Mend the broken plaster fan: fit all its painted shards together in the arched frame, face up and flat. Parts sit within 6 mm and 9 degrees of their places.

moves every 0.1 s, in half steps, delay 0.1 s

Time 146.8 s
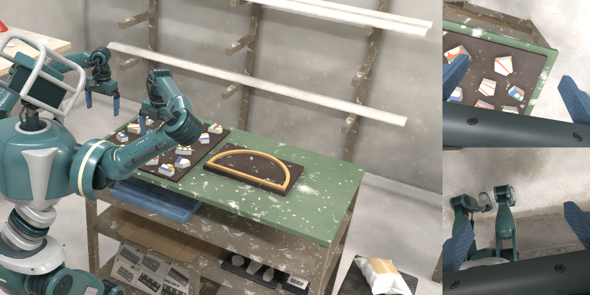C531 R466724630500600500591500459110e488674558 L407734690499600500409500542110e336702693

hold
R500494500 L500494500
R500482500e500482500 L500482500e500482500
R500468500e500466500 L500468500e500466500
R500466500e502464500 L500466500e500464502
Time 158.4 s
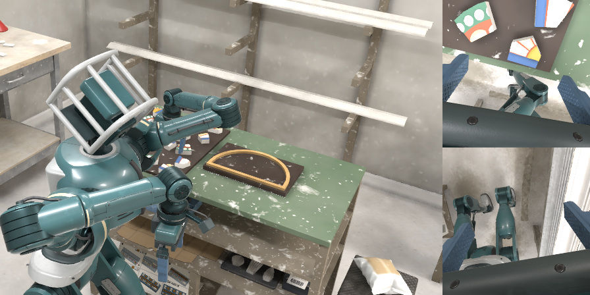C531 R487718473500600500478500403110e421668437 L470765683493600505588508454110e520692624

L514516488493508493500e491480507
L510512489495506493500e491484505
L507508493497504495500e493490503
hold
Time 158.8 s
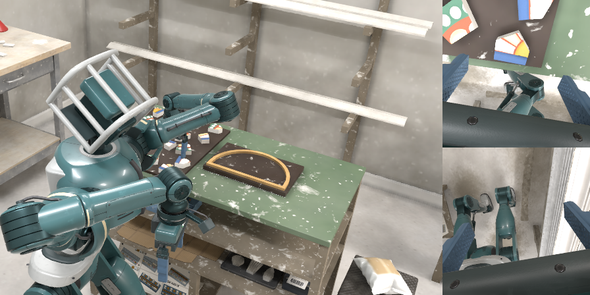C531 R487718473500600500478500403110e421668436 L474768680500600501585501447110e518688625

hold
hold
L500512500500500500460
L500526500500500500460
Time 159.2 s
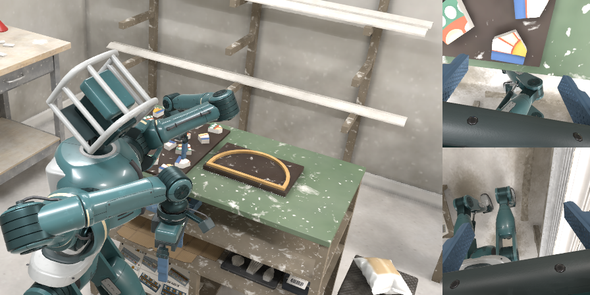C531 R487718473500600500478500403110e421668437 L474769680500600500585500447110e518687625

L498534498500500500460
L498534500500500500467
L500530500
L500526500
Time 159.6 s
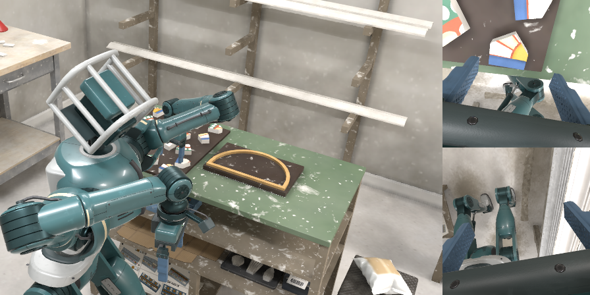C531 R487718473500600500478500403110e421668437 L474775679500600500585499447082e518689628

L500516500
hold
hold
L493512505
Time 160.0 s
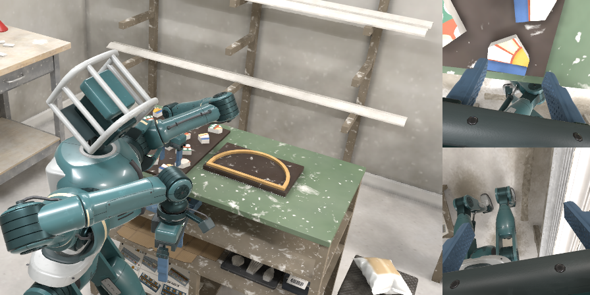C531 R487718473500600500478500403110e421668437 L474779680500600500584500446067e518691629

L486524510500498500500
L487532508
L491532505
L496532501
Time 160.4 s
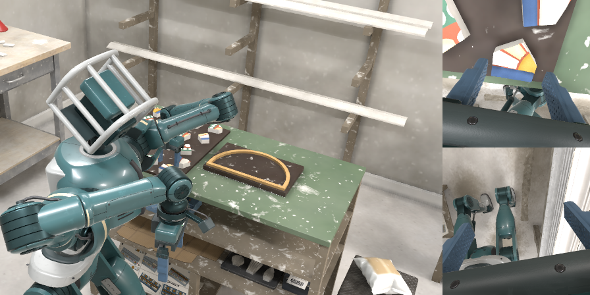C531 R487718473500600500478500403110e421668437 L472784681500600499585499447067e517693634

L500528500
L502518500
hold
L500500498
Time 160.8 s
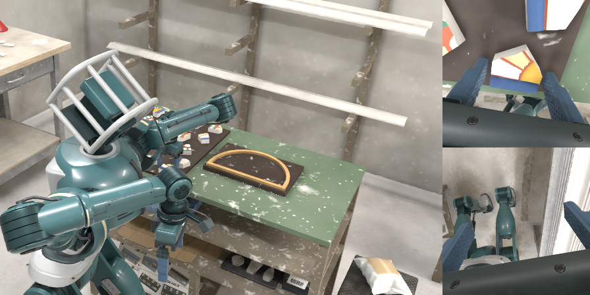C531 R487718473500600500478500403110e421668437 L471789681500600500585500447067e517695636

L500498498500500500479
hold
L500500500
hold
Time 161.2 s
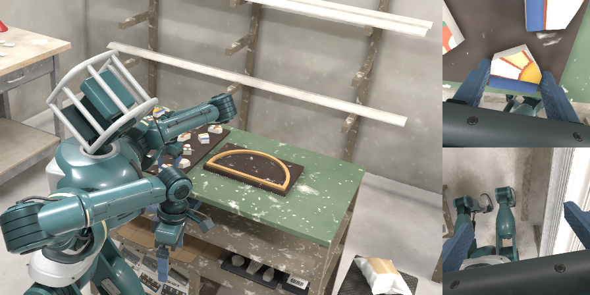C531 R487718473500600500478500403110e421668437 L471789681500600500585500447057e517695636

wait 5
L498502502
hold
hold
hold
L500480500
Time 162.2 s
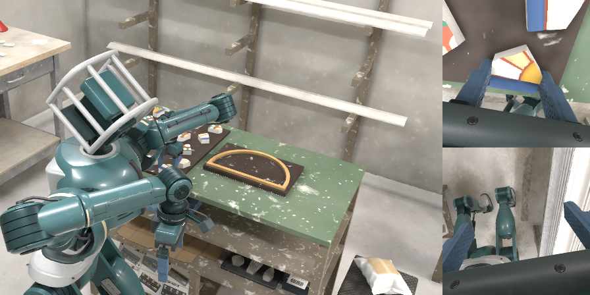C531 R487718472500600500478500403110e421668437 L471789681500600500585500447056e517695636

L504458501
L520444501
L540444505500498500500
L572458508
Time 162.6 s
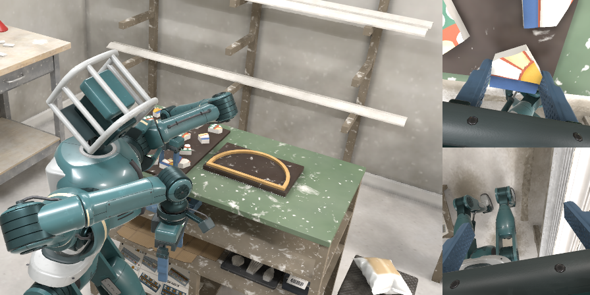C531 R487718473500600500478500403110e421668437 L473781681500600500585500447056e518692632

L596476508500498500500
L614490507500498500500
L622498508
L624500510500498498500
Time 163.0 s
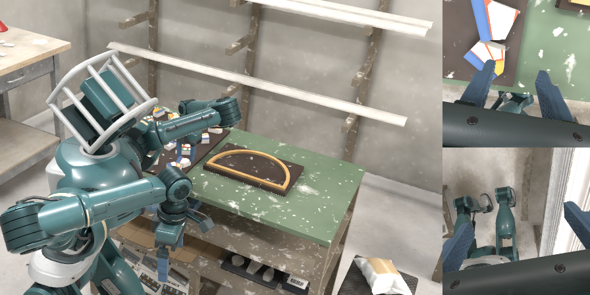C531 R487718473500600500478500403110e421668437 L495775683500600500586500449046e521692618

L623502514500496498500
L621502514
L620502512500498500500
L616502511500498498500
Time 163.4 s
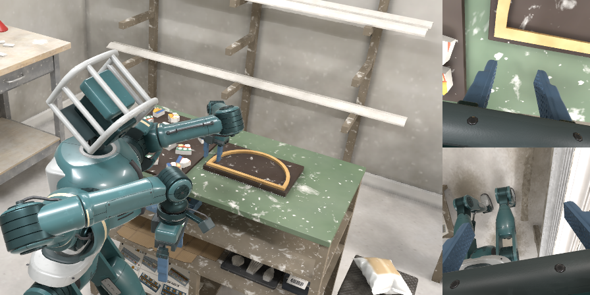C531 R487718473500600500478500403110e421668437 L518775686500600500587500450046e523696615

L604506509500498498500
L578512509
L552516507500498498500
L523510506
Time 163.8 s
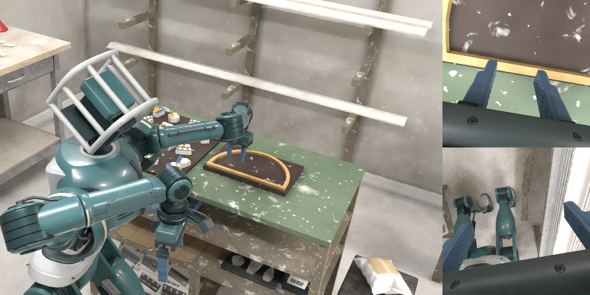C531 R487718473500600500478500403110e421668437 L541777688500600500587500451046e524703618

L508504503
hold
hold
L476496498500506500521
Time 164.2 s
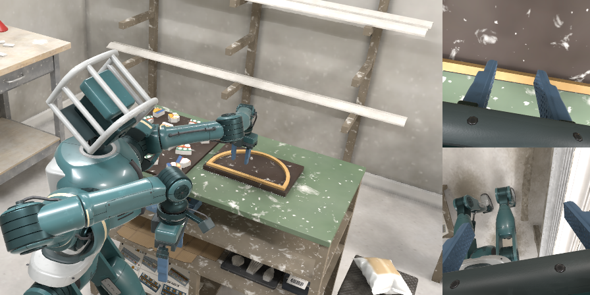C531 R487718473500600500478500403110e421668437 L543778688501600500588499452046e524704618

L450492494500514500500
L418492495500526500500
L391498494500534500500
L373500495500538500500
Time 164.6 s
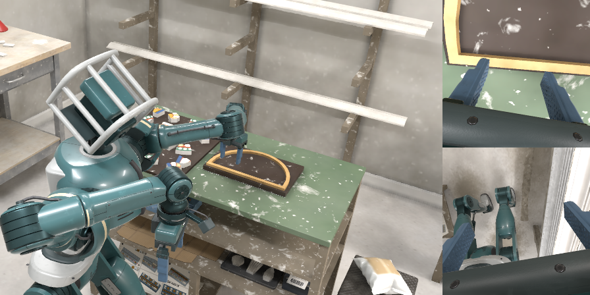C531 R487718472500600500478500403110e421668437 L530777687501600500580499440067e524700616

L365500496500540500500
L365502498500540502500
L368502501500540502500
L373502497500538502500
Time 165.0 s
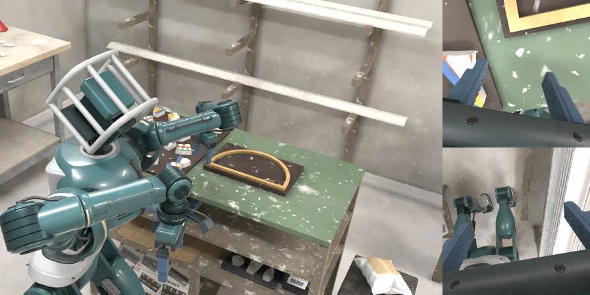C531 R487718473500600500478500403110e421668437 L502777686501600500560499420067e521693619

L381502495500536502500
L410506495500528502500
L439510498500518500500
L470508499500510500500
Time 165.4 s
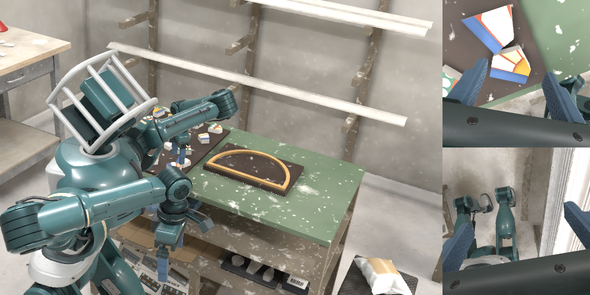C531 R487718473500600500478500403110e421668437 L479778685501600500539499408067e517688631

hold
hold
hold
hold
hold
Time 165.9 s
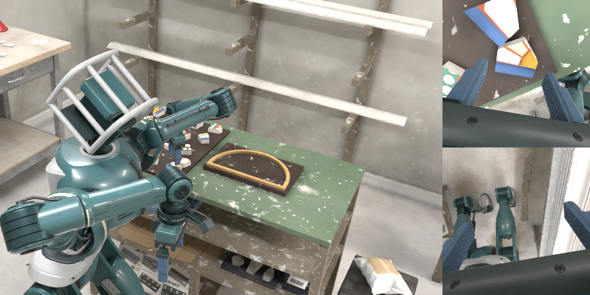C531 R487718473500600500478500403110e421668437 L477779685501600500538499407067e516688632

L502500502
hold
hold
hold
L499514496
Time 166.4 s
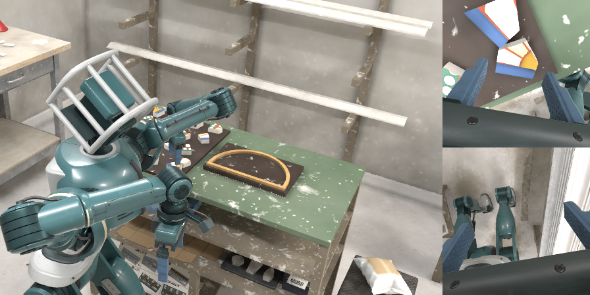C531 R487718473500600500478500403110e421668437 L477779685501600500538499407067e516688632

L499526494
L499532496
L498532500
L500530500
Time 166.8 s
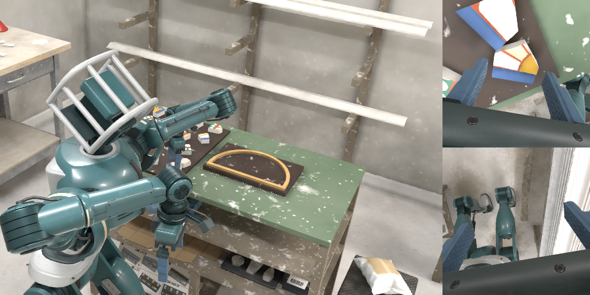C531 R487718473500600500478500403110e421668437 L477784684501600499538499407067e517690633

L502526502
L502516500
hold
hold
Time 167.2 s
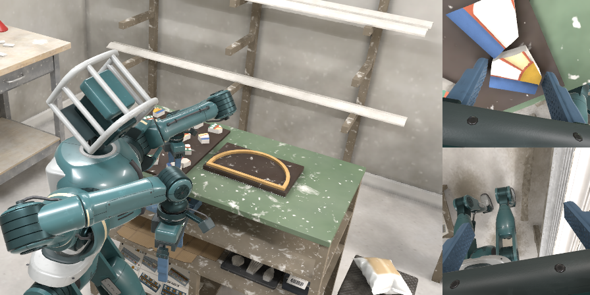C531 R487718473500600500478500403110e421668437 L478789684501600499538499407067e516692636

L498500500500500500479
hold
L500500502
hold
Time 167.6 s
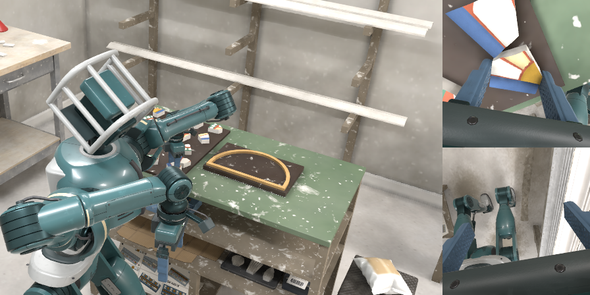C531 R487718473500600500478500403110e421668437 L477789684501600499538499407057e516692636

hold
hold
L500476500
L504452501
L526440500500492500500
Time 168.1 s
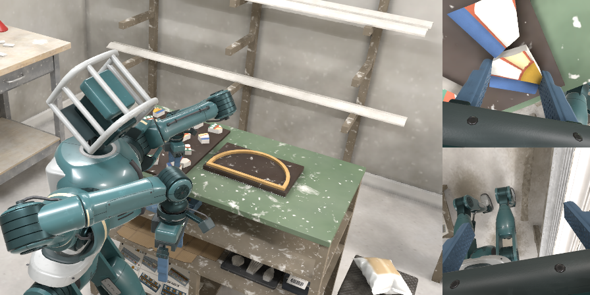C531 R487718473500600500478500403110e421668437 L477787685501600500538499407056e516691635

L552442503500484500500
L584460506500474500500
L609480506500466500500
L625494504500462500500
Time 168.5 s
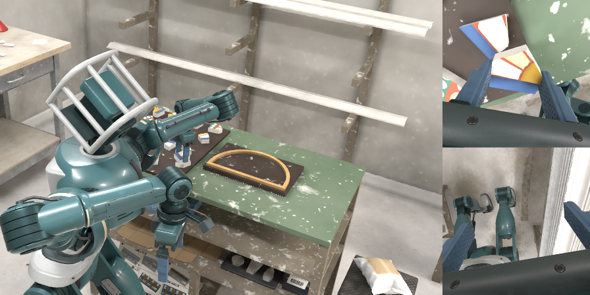C531 R487718473500600500478500403110e421668437 L488776685501600500548499412056e518688625

L631500503500460500500
L635500504500460500500
L633500506500460498500
L627500505500462498500
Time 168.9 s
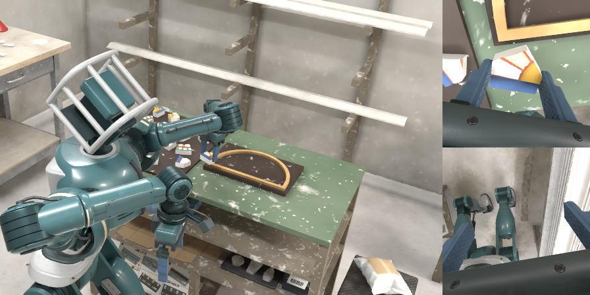C531 R487718473500600500478500403110e421668437 L515775687500600500570500429056e522695616

L615502503500464498500
L589510503500472498500
L558516504500482498500
L528512505
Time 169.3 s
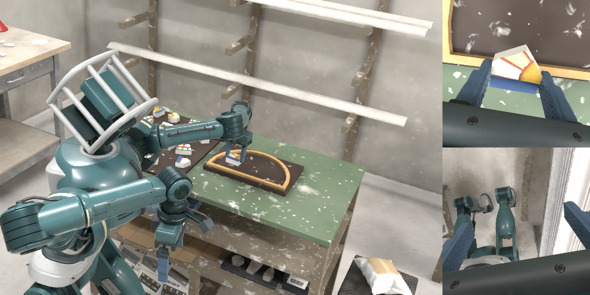C531 R487718473500600500478500403110e421668437 L539776687500600500586500448056e524702616

L508504501
hold
L500498500
L500500502
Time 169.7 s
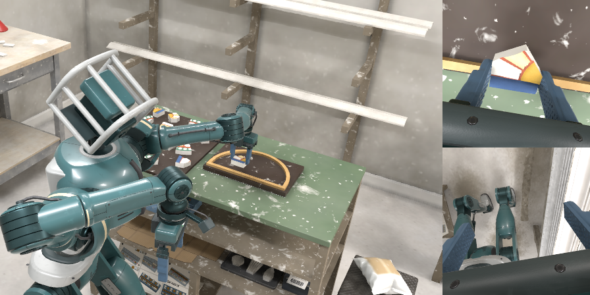C531 R487718473500600500478500403110e421668437 L543777688501600500587499451056e524703617

L499512506500498500500
L499526508
L501532506
L500532502
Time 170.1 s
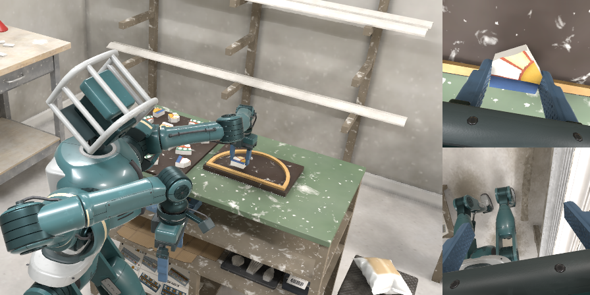C531 R487718473500600500478500403110e421668437 L543780689501600500588500452056e524705619

L496526499
L494520497
L497510495
hold
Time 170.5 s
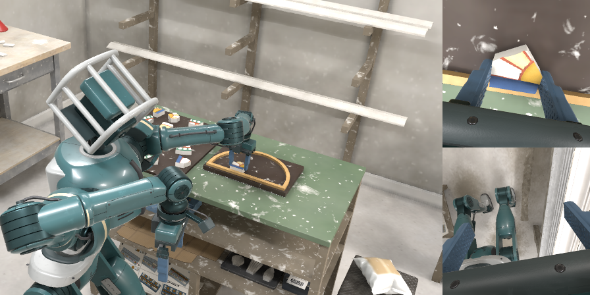C531 R487718473500600500478500403110e421668437 L542786689501600500588499452056e525708619

hold
L500502498500500502515
L500502498500500500507
L500500500500500500500
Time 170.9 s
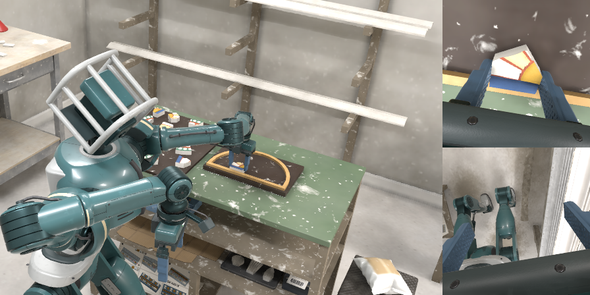C531 R487718473500600500478500403110e421668437 L542786688500600500588500452058e525708619

hold
L498496502
L498478502
L489458502500498500500
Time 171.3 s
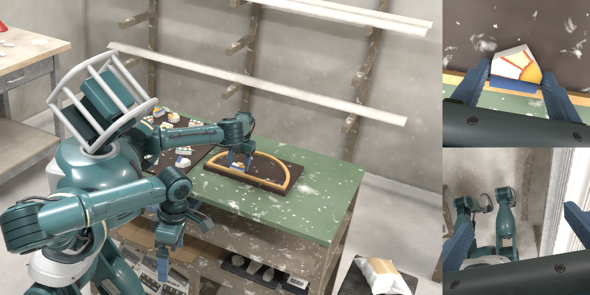C531 R487718473500600500478500403110e421668437 L542786688500600500588500452063e525708619

L458456507500494500500
L421468513500490500504
L394482517500486500500
L379492519500484500500
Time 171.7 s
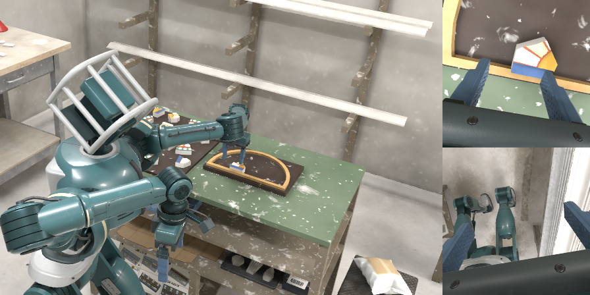C531 R487718472500600500478500403110e421668437 L533778690501600500590500456066e524702618

L373498520500482502500
L375500520500482502500
L381502521500484500500
L389504520500486500500
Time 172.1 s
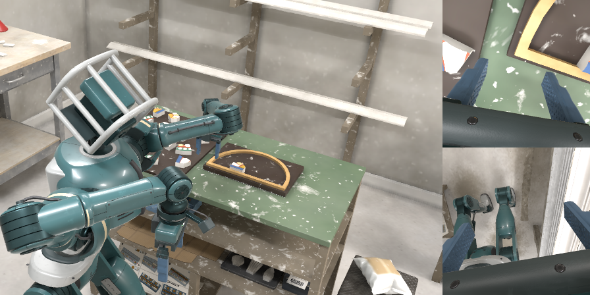C531 R487718473500600500478500403110e421668437 L507777694501600500595500468067e522698624

L414508516500490502500
L443512511500492502500
L473508506
hold
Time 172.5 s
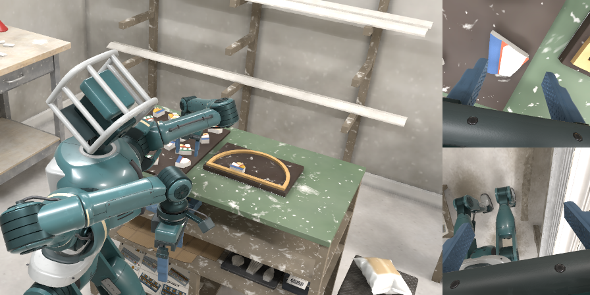C531 R487718473500600500478500403110e421668437 L488778697501600500597499476067e519698634

hold
hold
L501514504500496500500
L501528508500494500500
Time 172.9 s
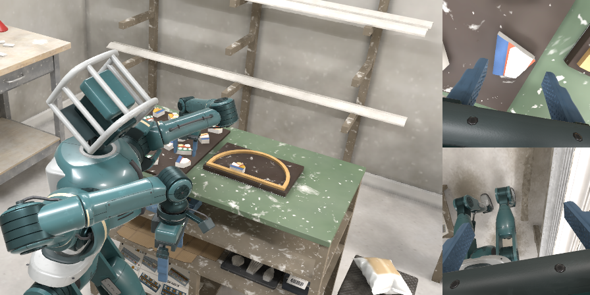C531 R487718473500600500478500403110e421668437 L487779697500600500597500476067e519698634

L501534508
L501532504500498500500
L500528500
L498524498
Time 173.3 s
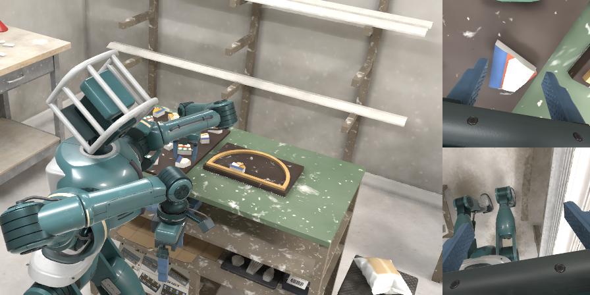C531 R487718473500600500478500403110e421668437 L487786699500600500598500479067e519701637

L500516500
hold
hold
L500500498500500500479
